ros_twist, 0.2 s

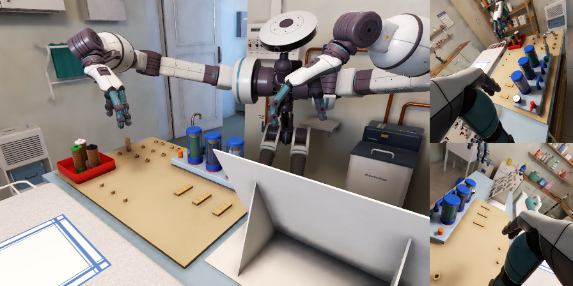R 791 -435 232, 0 0 -100, 47 88 1, 119, tips 22 -14 152, 30 129 154, 6 130 155. L 698 131 258, 0 0 -100, -50 87 0, 119, tips 21 14 152, 30 -129 154, 6 -130 155. Base. Camera 1444 192 479, -85 -36 -38, -38 92 -2

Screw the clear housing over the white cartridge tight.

right_twist: {linear: {x: 0.000, y: 0.000, z: 0.000}, angular: {x: 0.00, y: 0.00, z: 0.00}}
right_gripper: {position: 0.119}
right_thumb: {thumb_x: 0.000, thumb_y: 0.000, thumb_z: 0.000}
right_index: {index_x: 0.000, index_y: 0.000, index_z: 0.000}
right_middle: {middle_x: 0.000, middle_y: 0.000, middle_z: 0.000}
left_twist: {linear: {x: -0.009, y: 0.110, z: 0.018}, angular: {x: -0.02, y: -0.02, z: -0.06}}
left_gripper: {position: 0.119}
left_thumb: {thumb_x: 0.000, thumb_y: 0.000, thumb_z: 0.000}
left_index: {index_x: 0.000, index_y: 0.000, index_z: 0.000}
left_middle: {middle_x: 0.000, middle_y: 0.000, middle_z: 0.000}
cmd_vel: {linear: {x: 0.000, y: 0.000}, angular: {z: 0.00}}
